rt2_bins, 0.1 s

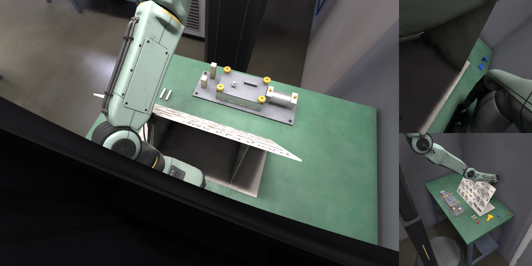R 667 61 856, 11 -7 -99, 0 100 -7, 27, tips 20 24 149, 20 88 150, 8 52 89, -14 48 80. Base. Camera 725 134 1405, -38 -14 -92, -33 94 -1

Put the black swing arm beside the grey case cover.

0 128 128 127 130 128 127 227 128 128 128 128 128 128 128 128 128 128 128 128 128 128 128
